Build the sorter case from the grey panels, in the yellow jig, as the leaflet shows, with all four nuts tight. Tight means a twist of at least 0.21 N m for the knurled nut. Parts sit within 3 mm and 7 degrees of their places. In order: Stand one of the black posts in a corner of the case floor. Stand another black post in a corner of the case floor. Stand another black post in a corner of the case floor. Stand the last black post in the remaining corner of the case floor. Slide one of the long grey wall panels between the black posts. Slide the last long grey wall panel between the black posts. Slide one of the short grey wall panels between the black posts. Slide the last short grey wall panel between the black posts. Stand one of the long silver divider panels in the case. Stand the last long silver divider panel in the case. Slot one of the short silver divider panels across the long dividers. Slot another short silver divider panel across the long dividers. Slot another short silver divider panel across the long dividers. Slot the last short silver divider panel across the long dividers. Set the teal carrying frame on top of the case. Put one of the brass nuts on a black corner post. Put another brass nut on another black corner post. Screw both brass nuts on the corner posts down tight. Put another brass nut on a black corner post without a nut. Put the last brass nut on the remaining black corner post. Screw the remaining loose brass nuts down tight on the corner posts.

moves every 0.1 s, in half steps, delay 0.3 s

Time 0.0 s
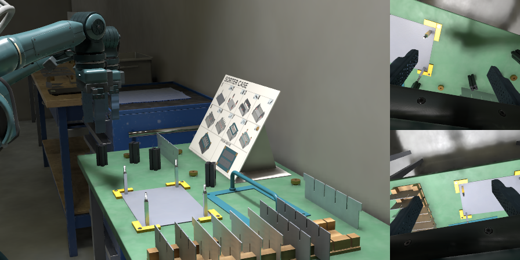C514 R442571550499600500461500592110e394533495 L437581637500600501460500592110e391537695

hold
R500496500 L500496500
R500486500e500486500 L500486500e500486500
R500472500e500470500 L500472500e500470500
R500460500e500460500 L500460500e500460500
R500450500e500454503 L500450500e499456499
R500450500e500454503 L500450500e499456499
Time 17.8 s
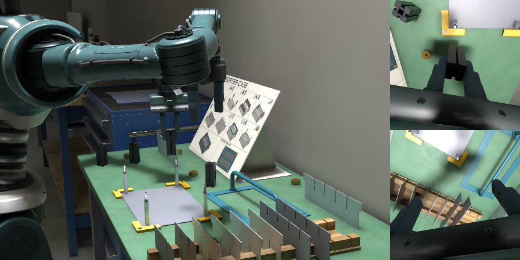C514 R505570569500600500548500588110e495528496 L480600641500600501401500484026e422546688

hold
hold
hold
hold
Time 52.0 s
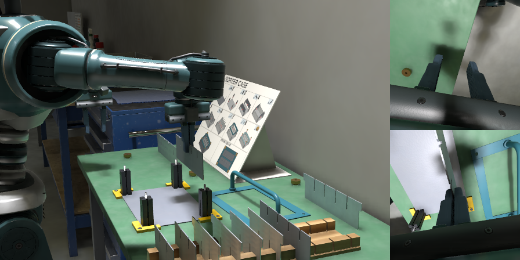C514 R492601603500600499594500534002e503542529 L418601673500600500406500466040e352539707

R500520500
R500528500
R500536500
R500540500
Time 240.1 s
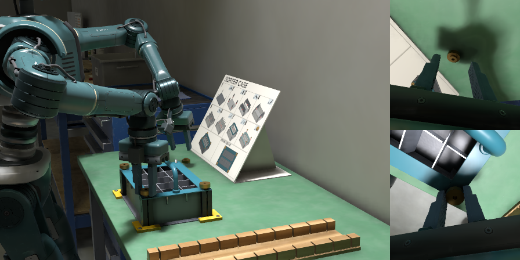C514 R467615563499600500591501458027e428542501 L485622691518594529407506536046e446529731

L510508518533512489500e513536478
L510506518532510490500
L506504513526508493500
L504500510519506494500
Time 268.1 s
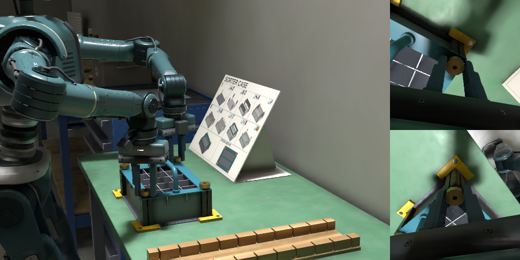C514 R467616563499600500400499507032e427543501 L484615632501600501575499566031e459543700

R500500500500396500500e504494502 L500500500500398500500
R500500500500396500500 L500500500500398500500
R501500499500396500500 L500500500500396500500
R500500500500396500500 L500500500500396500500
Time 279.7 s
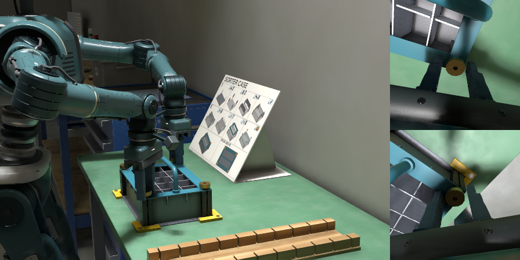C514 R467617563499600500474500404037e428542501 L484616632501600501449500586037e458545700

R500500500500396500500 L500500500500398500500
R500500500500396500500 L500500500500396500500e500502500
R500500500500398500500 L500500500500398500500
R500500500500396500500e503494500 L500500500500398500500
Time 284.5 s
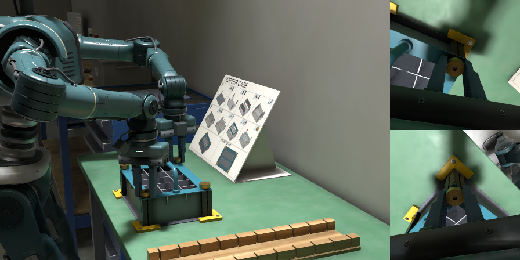C514 R467617563499600500403499525025e427543501 L483616632500600501585499553025e459543700

R499502501500396500500 L501500501500398500500
R500502503500396500500 L500500500500398500500
R499502501500396500500 L500500500500398500500
R500502500500396500500 L500500500500396500500
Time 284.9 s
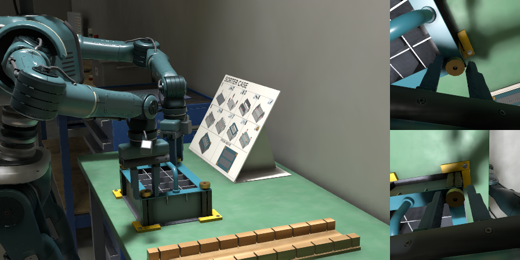C514 R467617562499600500413499450037e427543501 L484616632501600501524499597037e459544700

R499502501500396500500 L500500500500398500500
R499502501500396500500 L500500500500398500500
R497502500499396501500 L500500500500396500500
R499502499499396501500e506492500 L500500500500396500500
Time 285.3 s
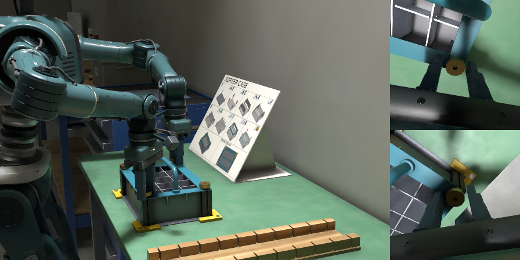C514 R467617563500600500473500404037e427543501 L484616632501600501450500586037e458545700

R499502499500396500500 L500500500500398500500
R500502497500396500500 L500500500500398500500
R499502499500394500500 L500500500500396500500
R499502499500396500500 L500500500500396500500e500502500
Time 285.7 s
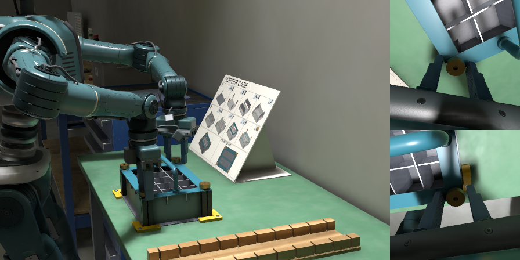C514 R467617563499600500549500413037e428542502 L484616632500600501404500526037e458547701

R501502501500396500500 L500500500500398500500
R501502501500396500500 L500500500500398500500
R500502500500396500500 L500502500500398500500
R500502500500396500500 L499502499500398500500
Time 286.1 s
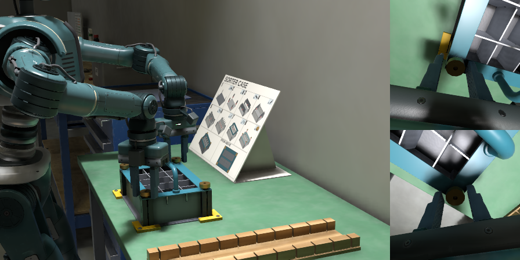C514 R467616562499600500593501464037e428542501 L484616632500600501409500460037e458548701

R500502500500396500500 L501500499500398500500
R500502503500396500500 L499500499500398500500
R497502503499396501500 L500500500500398500500
R497502503499394501500 L500500500500396500500
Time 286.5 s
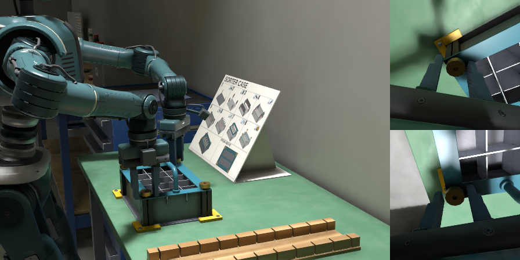C514 R467617562500600500587500549037e428542501 L483616632500600500472500404038e457550701

R499502501500396503500 L500500500500398500500
R499502499500410503463 L500500500500412500463
R499502499500484500500e504492502 L500500500500484500500
R499502499500564500500 L499502499500562500500
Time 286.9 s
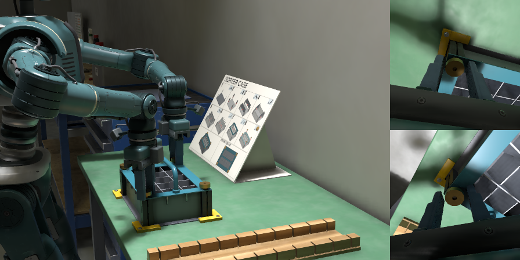C514 R467617563500600500527500596037e428542501 L484616632500600500547500412037e457553702

R500502500500600500500 L500502500500598500500
R500502500500606500500 L500502500500604500500
R500502500500610500500 L500502500501606499500
R501502499501610501500 L500502500501606499500
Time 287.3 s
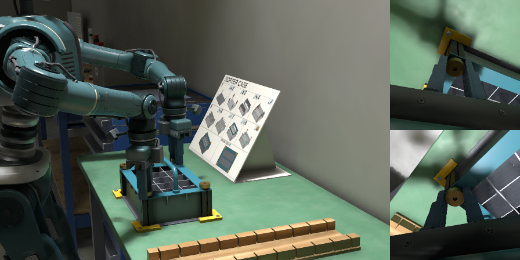C514 R467617563500600500532500595025e428541501 L484616632501600500542500409026e457553702

R501502499501608501500 L500502500500606500500
R501502499500608500500 L500502500500604500500
R501502499500608500500 L500502500500604500500
R501504499500606500500 L501502501500604500500
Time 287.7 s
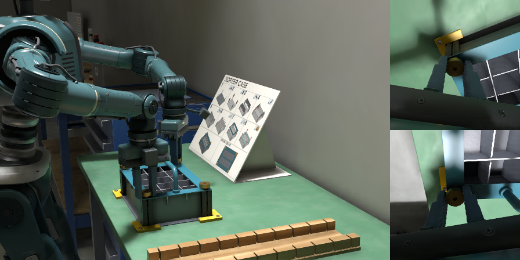C514 R467617563499600500591501542025e428542502 L484616632501600500465500406025e457550701

R500504500500606500500 L501502501501604499500
R500504500500608500500 L501502501501606499500
R500504500500608500500 L501502501500606500500
R500504500500604500500 L501502501500602500500
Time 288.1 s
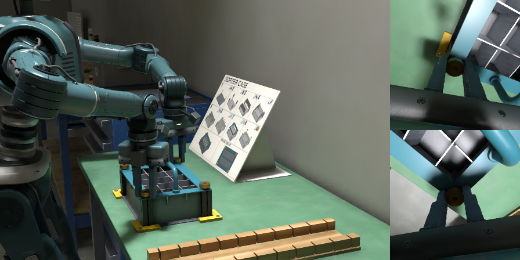C514 R467617563499600500593501463025e428542501 L483616632500600500409500459025e458548701

R500504500500580500500 L501502501501580499500
R500504500500560500500 L501502501501558499500
R500504500500548500500 L501502501500548500500
R500504500500546500500 L501502501500546500500
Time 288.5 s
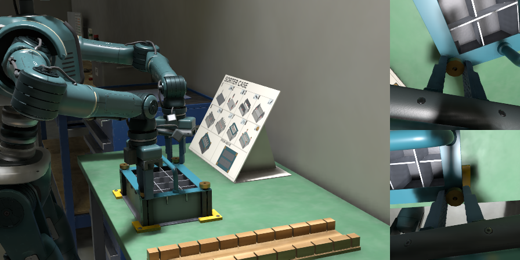C514 R467617563499600500541500409025e428543501 L483616632500600500406500533025e458546701

R500504500500546500500e503494500 L501502501500546500500
R500504500500546500500 L503502500500546500500
R500504500500546500500 L503502500500546500500
R500504500500546500500 L503502500500544500500
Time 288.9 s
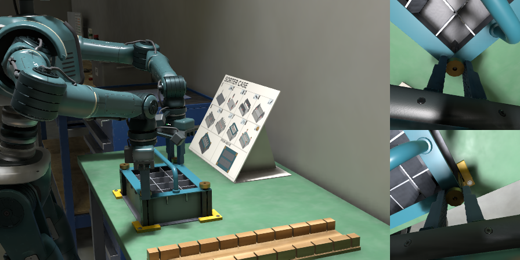C514 R467617563499600500509500400025e428543501 L483616632500600501421500562025e458545701

R500504500500546500500 L503502500500544500500
R500504500500546500500 L503502500500546500500
R500504500500546500500 L503502500500546500500
R500504500500546500500 L503502500500544500500
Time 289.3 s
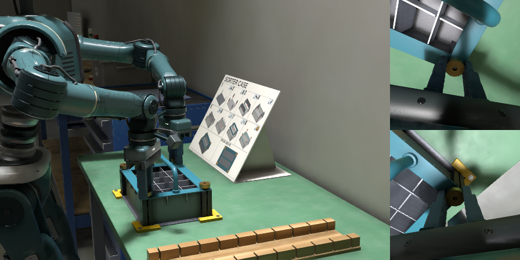C514 R467617563499600500471500404025e428542502 L483616632500600501451500587025e459545700

R500504500500536500500 L503502500500534500500
R500500500500496500500 L500500500500496500500
hold
hold
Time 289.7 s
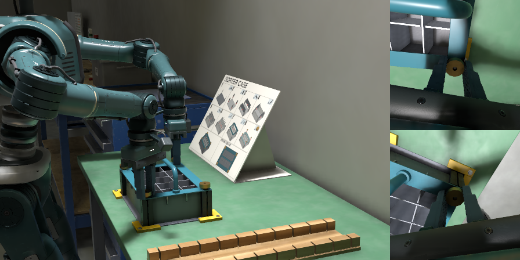C514 R467617563500600500441500419025e428542501 L483616632500600501481499598025e459544700

hold
hold
R501500499500512500500 L500500500500514500500
R501500499500526500500 L500500500500528500500
R500500500500536500500 L500500500500536500500
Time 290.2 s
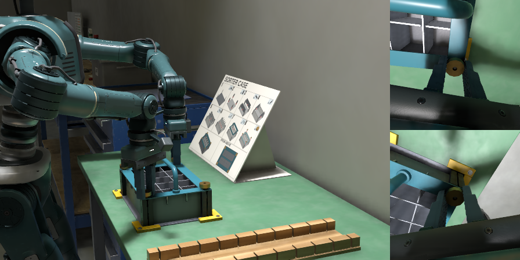C514 R467617563499600500445500417025e428542501 L483616632500600501477499597025e459544700

R500500500500536500500 L500500500500534500500
R500500500500524500500 L500500500500522500500
hold
hold
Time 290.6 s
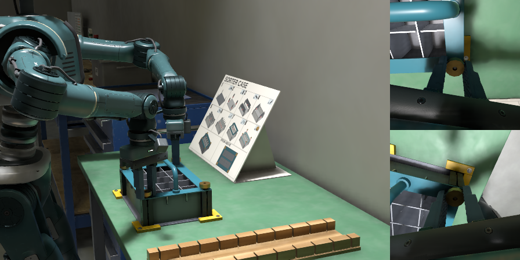C514 R467617562499600500431499428026e428543501 L483616632500600501496499600025e459544700

R500500500500502500515 L500500500500504500516
hold
hold
hold
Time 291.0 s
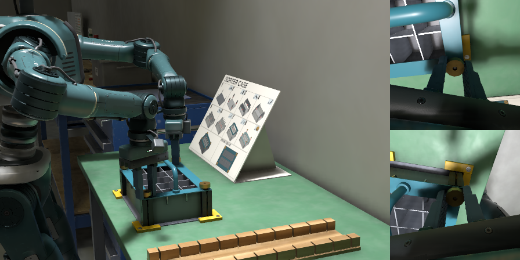C514 R467617562499600500426499433026e428543501 L483616632500600501502499600025e459544700

R500498500 L500498500
R500480500 L500480500
R499458499 L499460501
R493446490 L496454514
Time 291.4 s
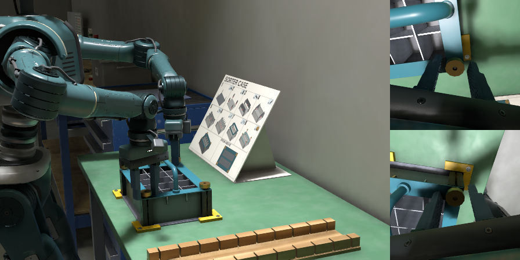C514 R467616562499600500426499433041e428543501 L483616632500600501503499600041e459544700

R486444478 L496462531
R475446460 L491472556
R467452446 L487484576
R465458440 L486492586
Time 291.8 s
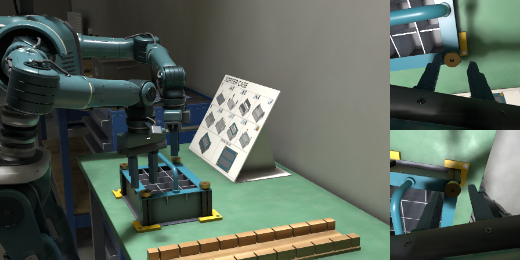C514 R466607561500600500426500433041e425540500 L483608634500600501503499600041e459540702

R465464440 L485496588
R470474452 L486498586
R478482463 L486498583
R488490481 L488498567
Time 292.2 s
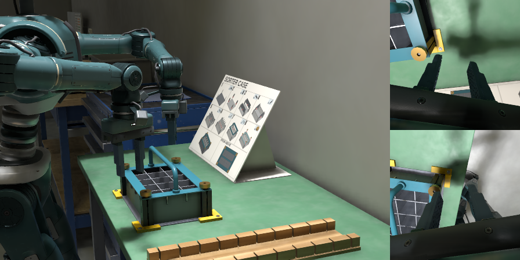C514 R460598551500600500426500433041e410531497 L480605648501600500503500600041e454537717

Re492504500 L492500551
L496500525
hold
L500500500
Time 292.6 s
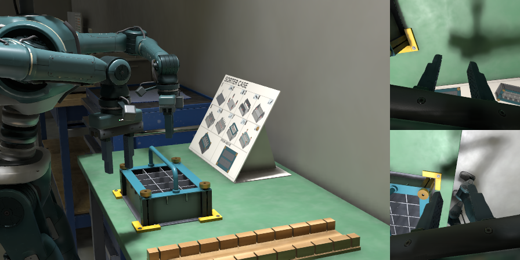C514 R455594543500600500426500433041e398525497 L477604667500600500503500600041e446536732

hold
hold
hold
hold
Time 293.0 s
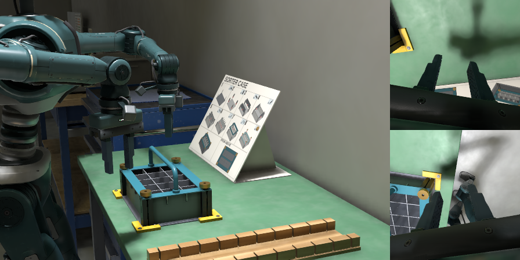C514 R456594543499600500426499433041e398526497 L477604669500600500503500600041e444536735

hold
hold
hold
hold
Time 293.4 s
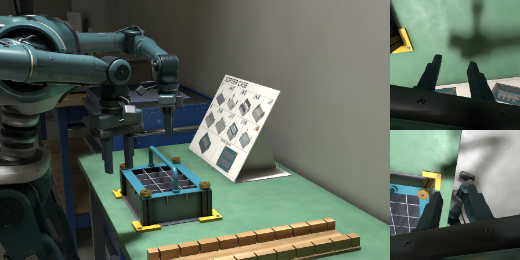C514 R456594543499600500426499433041e398526497 L477604669500600500503500600041e444536735

done
